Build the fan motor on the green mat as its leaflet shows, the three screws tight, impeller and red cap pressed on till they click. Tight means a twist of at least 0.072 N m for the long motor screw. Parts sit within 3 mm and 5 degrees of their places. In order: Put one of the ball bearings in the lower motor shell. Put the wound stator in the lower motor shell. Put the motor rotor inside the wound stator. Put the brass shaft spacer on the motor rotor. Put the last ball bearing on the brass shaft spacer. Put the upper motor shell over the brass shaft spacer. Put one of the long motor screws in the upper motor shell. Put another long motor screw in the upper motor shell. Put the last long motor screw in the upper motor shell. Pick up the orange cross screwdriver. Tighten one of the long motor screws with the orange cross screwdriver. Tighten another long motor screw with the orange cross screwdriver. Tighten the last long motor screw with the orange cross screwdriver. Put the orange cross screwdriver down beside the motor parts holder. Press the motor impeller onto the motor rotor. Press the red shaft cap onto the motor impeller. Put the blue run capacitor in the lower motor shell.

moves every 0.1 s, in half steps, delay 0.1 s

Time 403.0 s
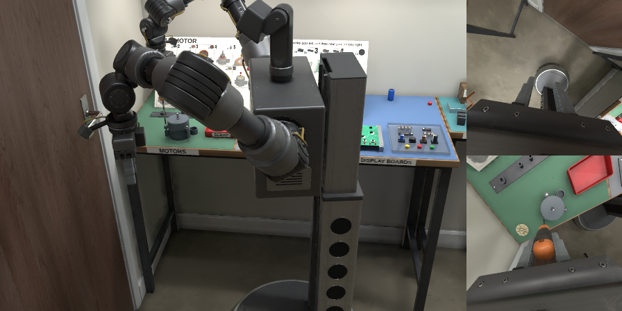C531 R426688691500600500591500458031e484599708 L432669510500600500486500599039e478594467

R500504500500586500500
R499502502500610500500
R499504502500616500500
R499504502500616500500
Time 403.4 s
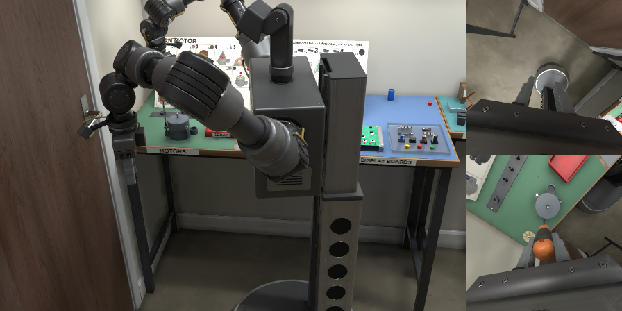C531 R426689691500600500561500421031e484601709 L432669510500600500487500599039e478594467

R499504502502616501500
R499504502502616501500e494518513
R498504503500618500500
R500504504500618500500
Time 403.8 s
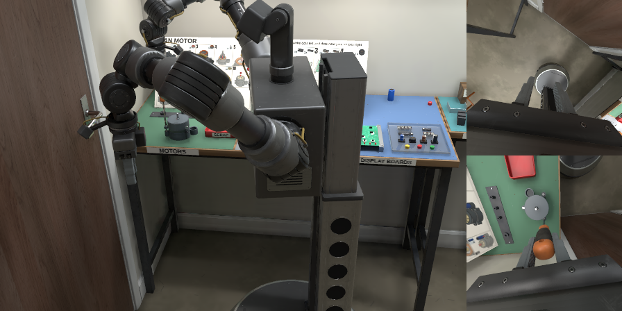C531 R426689691500600500487500401031e483603711 L433669510500600500487500599039e478594467

R501504503502616501500
R502504501502616501500
R500504500503618499500
R499504502501618498500e498498496
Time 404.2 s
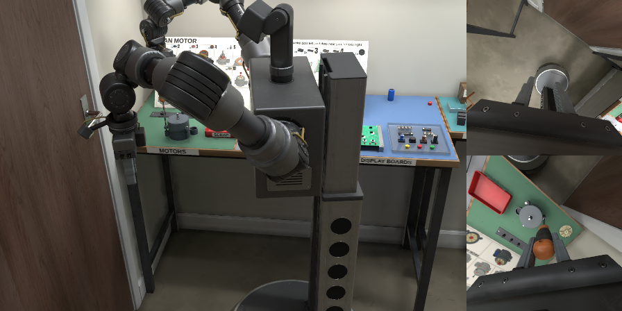C531 R426689691500600500420500441031e483606713 L433669510500600500487500599039e478594467

R499504502501616498500
R502502501500616500500
R502502501500618500500
R502502501500618500500e500498500
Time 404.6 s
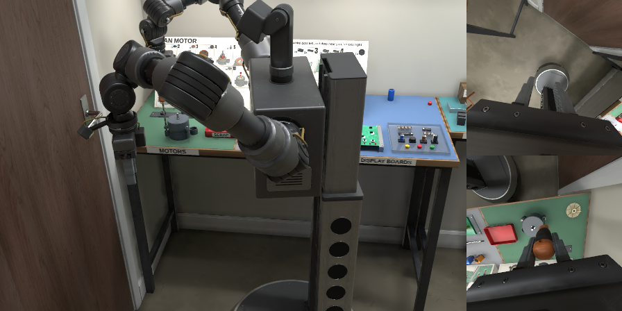C531 R426689691500600500401500516031e483606713 L432669510500600500486500599039e478594467

R500502500501616498500
R501502498501616498500
R500502500500616500500
R502502501498616499500e504496498
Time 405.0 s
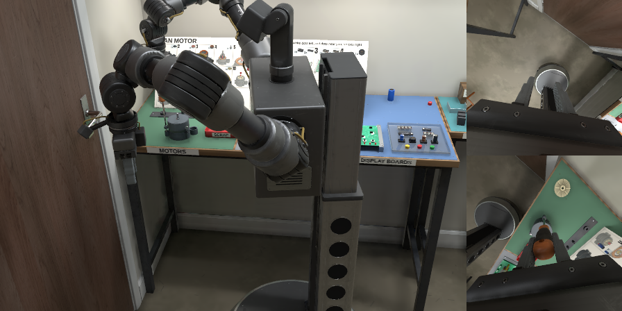C531 R426689691500600500443500582031e482606713 L432669510500600500487500599039e478594467

R502502501498616499500
R500504500500616500500
R501502498500610500500
R500498500498572499500
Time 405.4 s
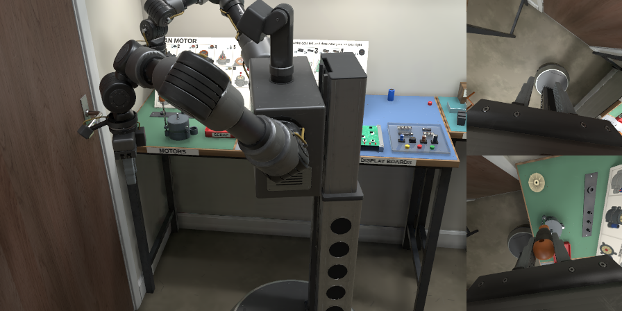C531 R426689691500600500519500598031e483606713 L433669511500600500487500599039e478594467

R500494500498522499500
R500494500500460500500
R501494498500414500500
R501496498500390500500
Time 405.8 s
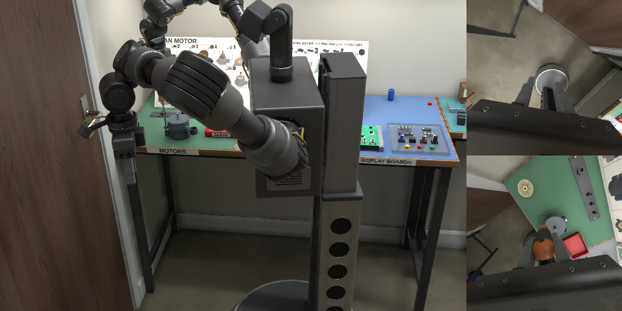C531 R426689691500600500539500592031e483606713 L432669511500600500487500599039e478594467

R500498500500386500500
R500500500500384500500
R500500500500384500500e499496497
R501498498500384500500
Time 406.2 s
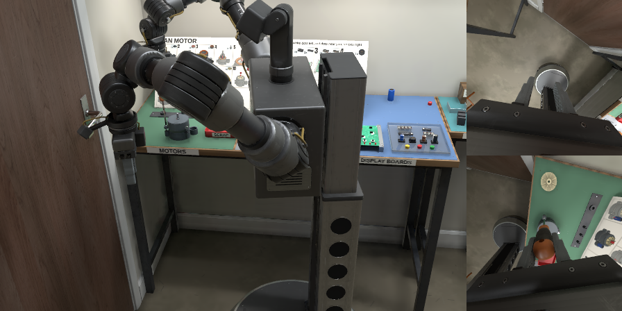C531 R426689691500600500465500594031e483604711 L432669511500600500487500599039e478594467

R500498500500384500500
R500498500500382500500
R500500500500384500500
R501498498500384500500
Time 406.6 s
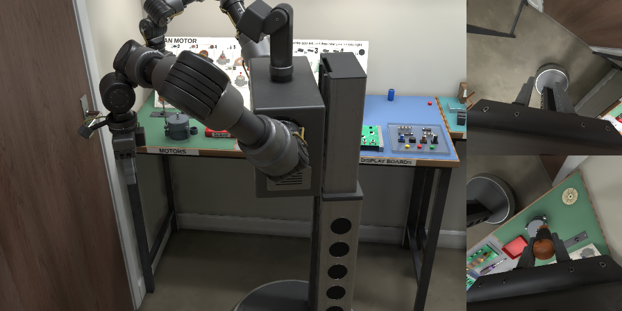C531 R426689691501600500408501540031e483602710 L432669511500600500487500599039e478594467

R500498500500382500500
R502498501500382500500e501502503
R500500500499384502500e501512510
R500500500499384502500
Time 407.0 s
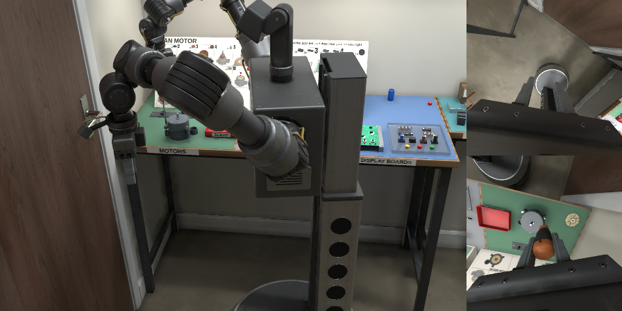C531 R426688691501600500407501462031e484600708 L432669510500600500487500599039e478594467

R499502502500384500500
R500498500500384500500e498502503
R499498497502384501500
R500500500500382500500e501500503
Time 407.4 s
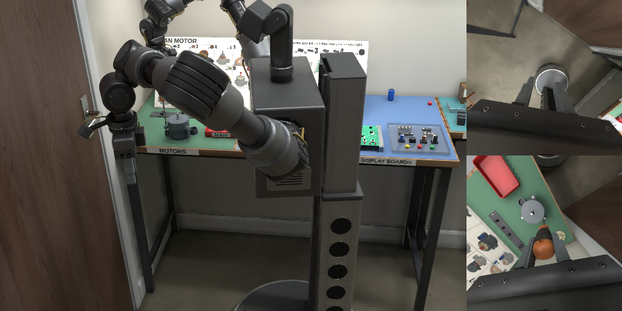C531 R426689691500600500462500408031e484600708 L432669511500600500487500599039e478594467

R502500501500384500500
R500498500500386500500e503500499
R499498497500384500500e502502501
R500500500500384500500e497510508
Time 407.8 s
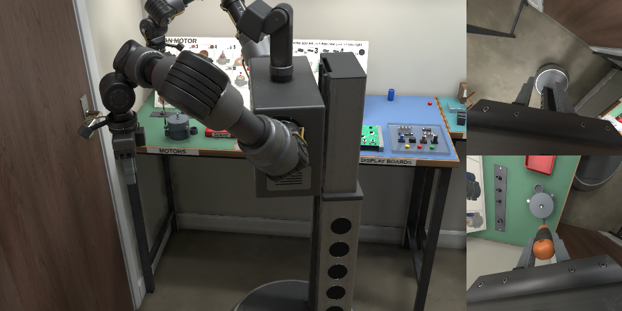C531 R426688691500600500540501408031e484600708 L432669511500600500487500599039e478594467

R500500500500390500500
R502500501500426500500
hold
R500498500500494500500
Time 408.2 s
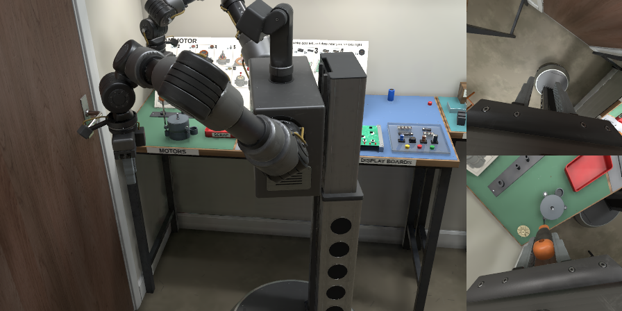C531 R426689691499600500589501455031e484600709 L432669511500600500487500599039e478594467

hold
hold
R501504498
R504508498500506500500
